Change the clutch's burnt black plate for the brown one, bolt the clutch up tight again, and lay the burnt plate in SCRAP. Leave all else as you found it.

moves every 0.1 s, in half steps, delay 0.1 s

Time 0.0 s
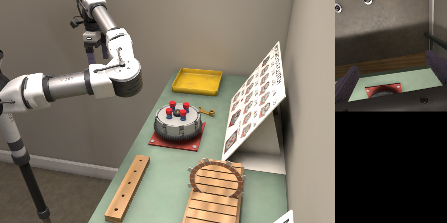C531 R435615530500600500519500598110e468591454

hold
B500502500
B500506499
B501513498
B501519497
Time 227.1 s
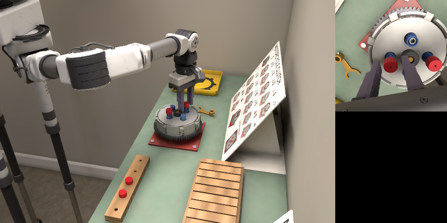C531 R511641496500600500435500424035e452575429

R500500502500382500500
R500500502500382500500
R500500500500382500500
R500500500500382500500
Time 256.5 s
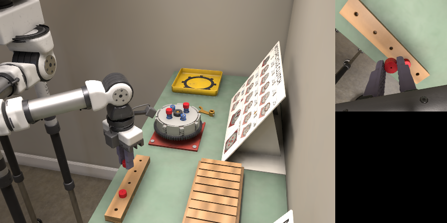C531 R467645426500600500572500430020e380593404

hold
hold
R505482507500476500500
R511460517500448500500
R518442527500424500500
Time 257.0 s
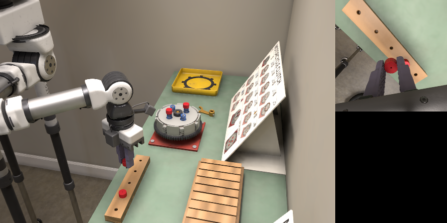C531 R468643427500600500577500436020e380592404

R529434540500406502500
R539446555500396502500e559456501
R547464568500394500500e572458505
R555480578500398500500
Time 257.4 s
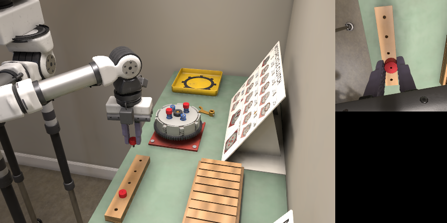C531 R474631435500600499600500498020e390585404

R560490584502404500500
R562496585502406500500
R564498585500406500500
R564500587500408500500
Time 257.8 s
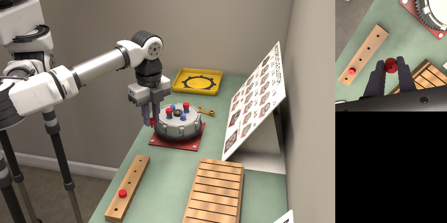C531 R486627453500600500574500567020e411583406

R561502590502408500500
R560502586502408500500e587482541
R557500578500408498500e578474544
R549504567500414498500e569494542
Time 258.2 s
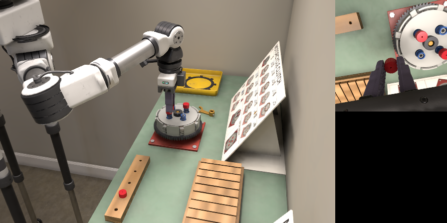C531 R500628472499600500513500599020e433583414

R541514556502426500500
R528522534500444500500
R512526514500462498500
R503516504500480498500
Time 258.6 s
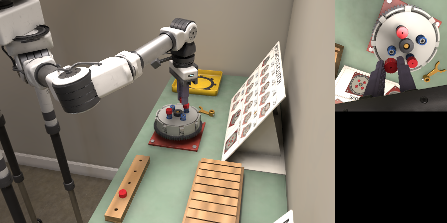C531 R509630484499600500458500591020e446584421

hold
hold
R495514497
R491528495
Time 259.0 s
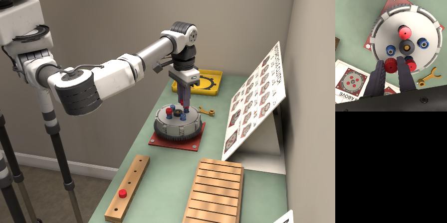C531 R509632485500600500450500587020e446585421

R493530497
R498524498
R500522500
R500520500
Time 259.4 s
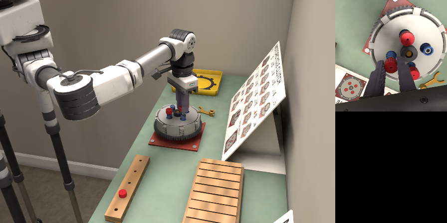C531 R508638484500600500451500587020e445588420

R500514498
hold
R498502498500500502500
hold
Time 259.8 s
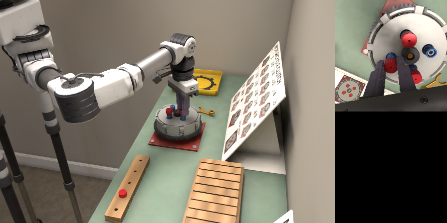C531 R508641484501600500451500587020e445589420

R496502499500508502500
R496502499500550502500
R496502499500594502500
R496502499500614502500
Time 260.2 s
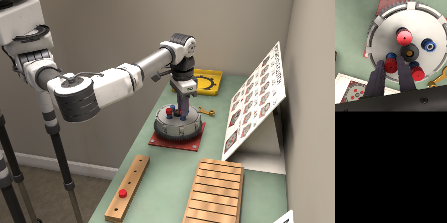C531 R508641484501600500474500597020e445589420

R495500497500620502500
R495500497500620502500
R493500497500620502500
R493500497500620500500
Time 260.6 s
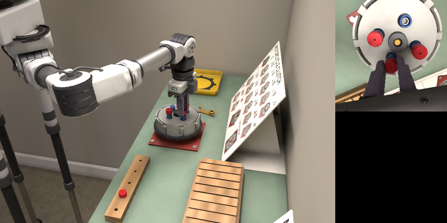C531 R508641484500600500558500581020e445585420

R493500497500620500500
R493500497500620502500e496490499
R493502497500620502500
R491500497500618502500
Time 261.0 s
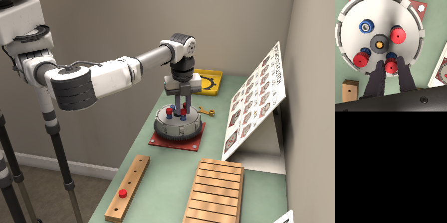C531 R509641484501600500600499505020e444582420

R491500497500618502500
R491500495500620502500
R491500495500620502500
R489500496500620502500
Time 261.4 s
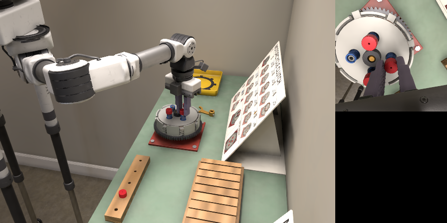C531 R509641484501600500567500426020e443578421

R489500496498620502500
R489500496499620504500
R489500496501620504500
R489500496501620504500
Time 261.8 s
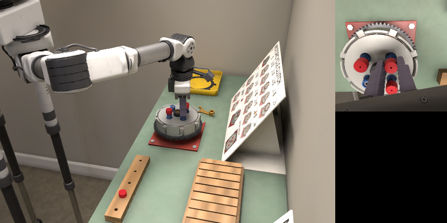C531 R509641484501600500495500400020e443572422

R490500498501620504500e497482505
R491500497501620504500e502508498
R491500497501618504500e500504498
R491500497501618504500e496490501
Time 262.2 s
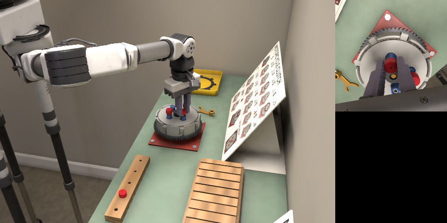C531 R508641484501600500419501441020e442569423

R491502497500614502514e497506496
R491502497500584502500e499512494
R491502497500550502500
R496500499502524502500
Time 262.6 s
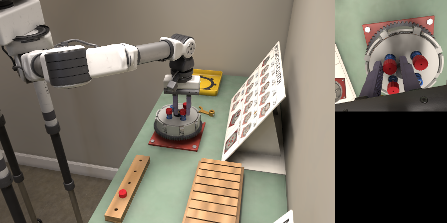C531 R507641484500600500402500519034e442569423

R500500500502498502500
R502500500500450500500
R500500500500406500500
R498500500500386500500
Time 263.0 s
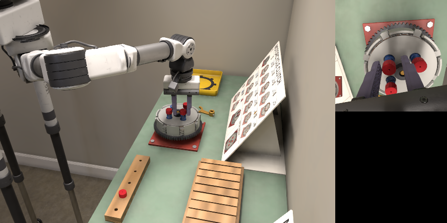C531 R507641484500600500400500499034e442570422

R500500500500384500500
R500500500500382500500
R500500500500382500500
R500500502500382500500
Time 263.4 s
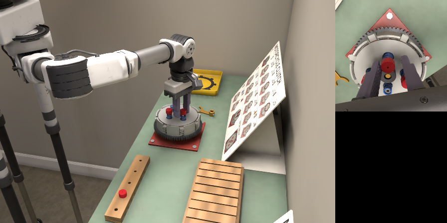C531 R507641484500600500437500422034e443575421

R500500502500382500500e503528495
R500500500500382500500
R500500500500382500500
R500500500500382500500
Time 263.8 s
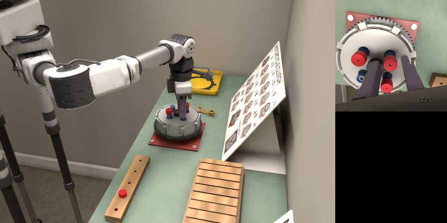C531 R507641484500600500510500401034e444581420

R500500500500382500500
R500500500500382500500
R500500500500382500500
R500500500500382500500
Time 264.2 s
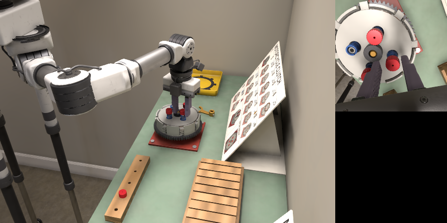C531 R507641484500600499590500456034e444584420

R500500500500382500500
R500500500500382502500
R500500500500384502500
R500500500500384500500
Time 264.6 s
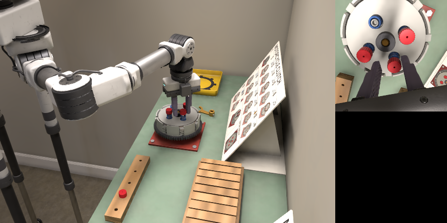C531 R507641484500600500591500542034e444587420

R500500500500382500500e504520501
R500500500500382500500
R502502500500382500500
R500500500500382500500
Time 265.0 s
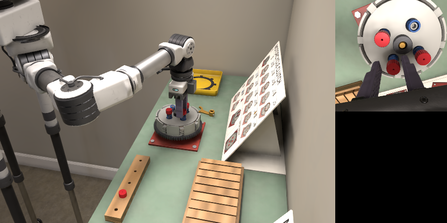C531 R507641484500600500525500597034e445591419

R498500500500388500466
R498500500500418500500
R500500500500452500500
R500500500500478500500
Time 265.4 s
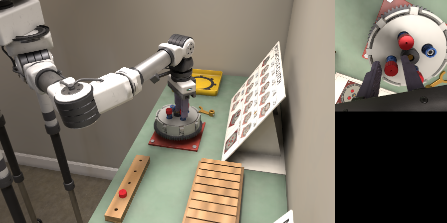C531 R507641484500600500456500590032e445592419

hold
hold
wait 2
R498500502500550500500
R500500502500600500500
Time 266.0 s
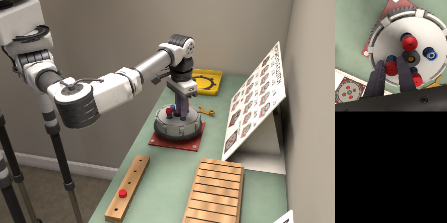C531 R507641484500600500451500587020e445593419

R500500500500618500500
R500500498500618500500e498496498
R501500496500618500500
R501500494500620500500
